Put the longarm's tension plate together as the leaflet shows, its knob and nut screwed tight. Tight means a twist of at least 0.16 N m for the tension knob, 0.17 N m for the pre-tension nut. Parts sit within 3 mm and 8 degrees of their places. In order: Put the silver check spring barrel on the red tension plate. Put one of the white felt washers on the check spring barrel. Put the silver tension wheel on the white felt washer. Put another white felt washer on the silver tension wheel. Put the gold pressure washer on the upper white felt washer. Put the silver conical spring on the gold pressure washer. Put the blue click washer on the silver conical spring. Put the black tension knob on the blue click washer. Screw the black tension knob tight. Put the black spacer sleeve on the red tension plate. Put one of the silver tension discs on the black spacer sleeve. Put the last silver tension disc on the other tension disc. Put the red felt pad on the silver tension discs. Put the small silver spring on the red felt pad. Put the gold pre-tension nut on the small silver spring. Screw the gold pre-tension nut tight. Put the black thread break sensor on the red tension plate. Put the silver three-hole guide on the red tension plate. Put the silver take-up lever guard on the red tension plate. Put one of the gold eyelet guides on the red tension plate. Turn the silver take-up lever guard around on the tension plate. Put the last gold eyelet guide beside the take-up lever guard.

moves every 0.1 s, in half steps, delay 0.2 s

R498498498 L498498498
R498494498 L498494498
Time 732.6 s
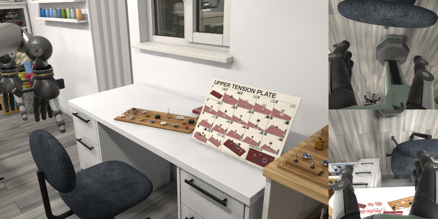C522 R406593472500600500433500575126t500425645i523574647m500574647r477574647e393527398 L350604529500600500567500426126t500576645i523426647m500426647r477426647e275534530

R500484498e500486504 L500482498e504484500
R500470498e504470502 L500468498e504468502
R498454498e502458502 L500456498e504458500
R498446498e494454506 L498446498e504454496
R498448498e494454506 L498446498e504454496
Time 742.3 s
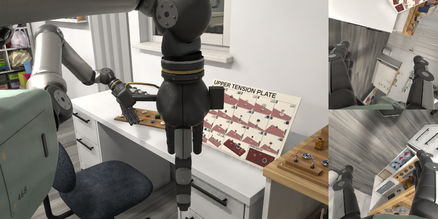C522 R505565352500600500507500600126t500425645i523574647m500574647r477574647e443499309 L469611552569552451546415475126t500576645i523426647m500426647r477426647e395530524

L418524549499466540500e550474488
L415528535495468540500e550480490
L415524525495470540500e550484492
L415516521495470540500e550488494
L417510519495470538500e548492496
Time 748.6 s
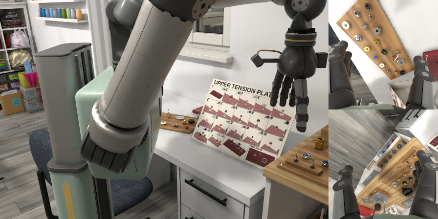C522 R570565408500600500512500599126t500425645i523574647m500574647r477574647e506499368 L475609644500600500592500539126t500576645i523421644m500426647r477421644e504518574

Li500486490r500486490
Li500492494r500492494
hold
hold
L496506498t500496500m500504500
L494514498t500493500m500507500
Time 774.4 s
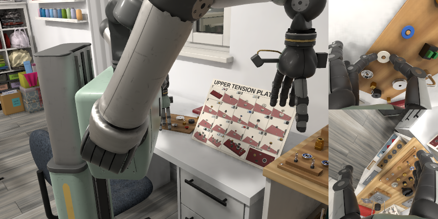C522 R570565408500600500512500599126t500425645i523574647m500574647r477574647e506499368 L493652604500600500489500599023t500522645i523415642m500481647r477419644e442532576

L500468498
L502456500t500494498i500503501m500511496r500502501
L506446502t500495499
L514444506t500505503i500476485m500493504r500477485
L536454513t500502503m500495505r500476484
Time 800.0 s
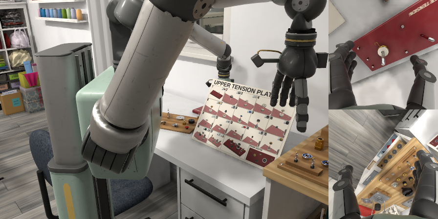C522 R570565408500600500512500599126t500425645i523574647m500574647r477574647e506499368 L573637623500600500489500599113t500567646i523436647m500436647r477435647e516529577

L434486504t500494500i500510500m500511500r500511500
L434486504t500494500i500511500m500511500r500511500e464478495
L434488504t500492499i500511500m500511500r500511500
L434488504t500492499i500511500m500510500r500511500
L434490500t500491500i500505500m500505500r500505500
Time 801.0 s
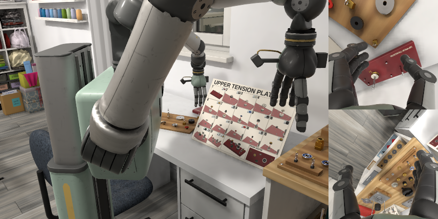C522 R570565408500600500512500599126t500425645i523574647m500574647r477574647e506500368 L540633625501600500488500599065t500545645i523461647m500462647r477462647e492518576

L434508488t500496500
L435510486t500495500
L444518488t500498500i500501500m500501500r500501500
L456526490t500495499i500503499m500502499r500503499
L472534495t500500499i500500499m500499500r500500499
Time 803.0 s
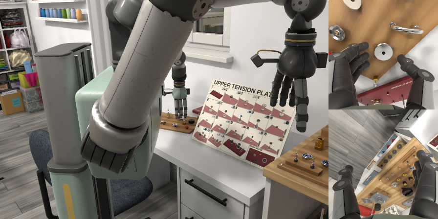C522 R570565408500600500512500599126t500425645i523574647m500574647r477574647e506499368 L516648621500600500495500600058t500539645i523463647m500463647r477463647e481519578

L500506500502512500500
L500508498502510500500
L498510498500506500500
L498512498
L498510498
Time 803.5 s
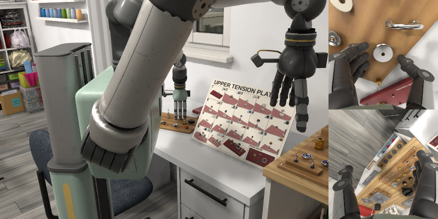C522 R570565408500600500512500599126t500425645i523574647m500574647r477574647e506499368 L517650621500600500505500600058t500539645i523463647m500463647r477463647e483520579

L498506498
L498502498
hold
hold
hold
Lt500496500i500504500m500504500r500503500
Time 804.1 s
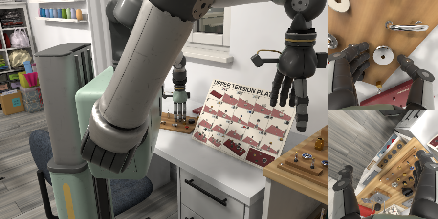C522 R570565408500600500512500599126t500425645i523574647m500574647r477574647e506499368 L516652621500600500506500600058t500539645i523463647m500463647r477463647e484522580

Lt500493500i500507500m500507500r500507500
Lt500490500i500510500m500510500r500510500
Lt500489500i500511500m500512500r500512500
Lt500496500i500502500m500502500r500502500
Lt500493498i500503499m500503499r500503499
Lt500490497i500503499m500505499r500503499
Li500504499m500506499
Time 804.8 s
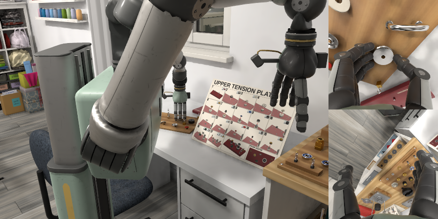C522 R570565408500600500512500599126t500425645i523574647m500574647r477574647e506499368 L516652621500600500506500600041t500530645i523474647m500472647r477474647e484522580

Lt500491497i500504499m500509498r500504499
Lt500491498i500504499m500510498
hold
Lr500502500
hold
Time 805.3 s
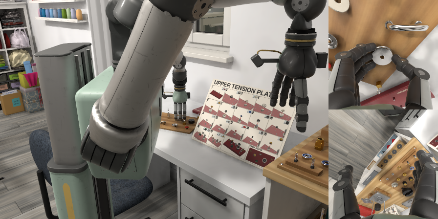C522 R570565408500600500512500599126t500425645i523574647m500574647r477574647e506499368 L516653621500600500506500600038t500527644i523478645m500471646r477477645e484522580

hold
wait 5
L498496498
L498494498
L498492498t500491498i500502500m500512498
L498488498
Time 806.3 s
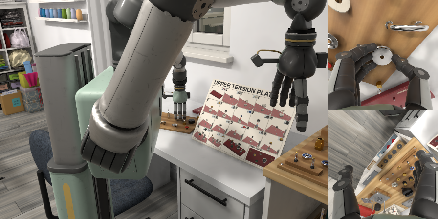C522 R570565408500600500512500599126t500425645i523574647m500574647r477574647e506499368 L516652621500600500506500600038t500526644i523479645m500470647r477479645e484522580

L498486500
L500488500
L500490498
L498492498
hold
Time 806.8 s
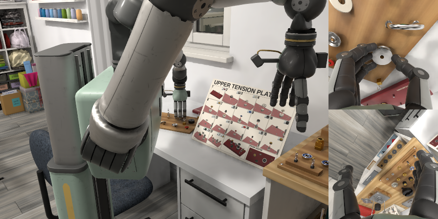C522 R570565408500600500512500599126t500425645i523574647m500574647r477574647e506499368 L517650621500600500506500600038t500526644i523479645m500470647r477479645e483520579

hold
hold
L498490500
L498482500
L498470498
L498458498
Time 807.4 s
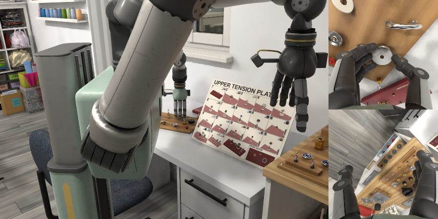C522 R570565408500600500512500599126t500425645i523574647m500574647r477574647e506499368 L516648621500600500506500600038t500526644i523479645m500470647r477479645e483519579

L504448498
L512444500
L530450499
L550460500500498500500
L568470502500496500500
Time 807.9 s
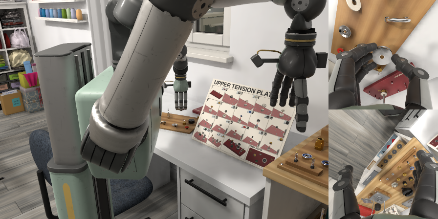C522 R570565408500600500512500599126t500425645i523574647m500574647r477574647e506499368 L519636621500600500506500600038t500526644i523479645m500470647r477479645e482513573

L578478503500494500500
L580482503
L578482503500496498500
L580482501500496498500
L580484499500496500500e558516500
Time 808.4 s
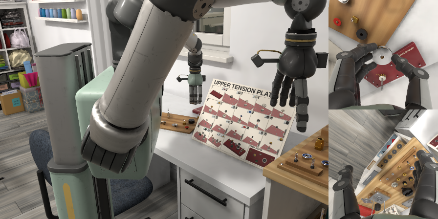C522 R570565408500600500512500599126t500425645i523574647m500574647r477574647e506499368 L539630622500600500502500600038t500526644i523479645m500470647r477479645e490514573

L580486499500496500500e562516498
L580486501
L580488505500498498500
L576490505
L568494504502498498500
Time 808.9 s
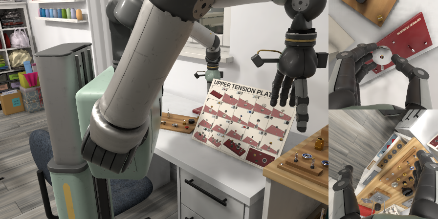C522 R570565408500600500512500599126t500425645i523574647m500574647r477574647e506499368 L561626623500600500499500600038t500526644i523479645m500470647r477479645e505518574

L556502502
L534514499500498500500
L514526498
L502524500
L498516500i500503499m500513497r500501500
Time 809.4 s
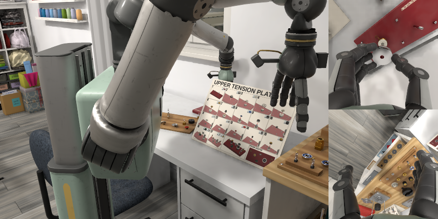C522 R570565408500600500512500599126t500425645i523574647m500574647r477574647e506499368 L576628623499600500497500600038t500526644i523479645m500470647r477479645e518525573

L498506498
hold
hold
hold
hold
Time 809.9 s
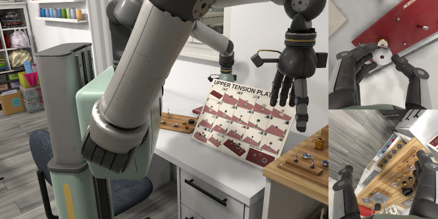C522 R570565408500600500512500599126t500425645i523574647m500574647r477574647e506499368 L577632624500600500497500600038t500526644i523480645m500470647r477480645e519528574

hold
L496496498
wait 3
L498500500
L500502500
L500504500
L498504500
L498508498
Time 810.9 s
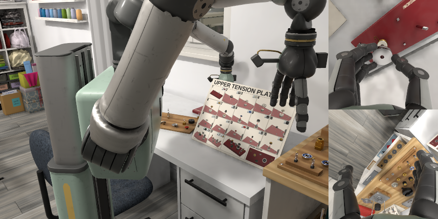C522 R570565408500600500512500599126t500425645i523574647m500574647r477574647e506499368 L576632624500600500497500600038t500526644i523480645m500470647r477480645e520528574

L498512498
L498516498
L498516500
L498518498
L498520498
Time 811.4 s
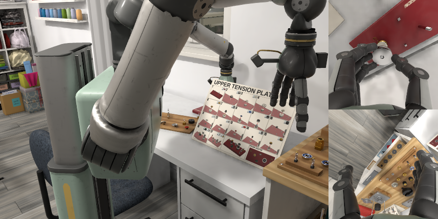C522 R570565408500600500512500599126t500425645i523574647m500574647r477574647e506499368 L577636624500600500497500600038t500526644i523480645m500470647r477480645e520530575

L496520498
L496518500
L498516500
L498516498
L498512498
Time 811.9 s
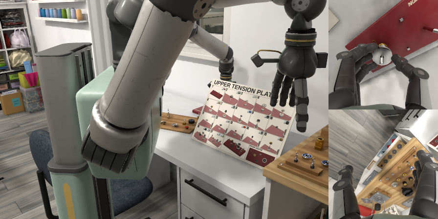C522 R570565408500600500512500599126t500425645i523574647m500574647r477574647e506499368 L576642624500600500497500600038t500526644i523480645m500470647r477480645e521533577

L498508500
L498504500
L496502498
hold
hold
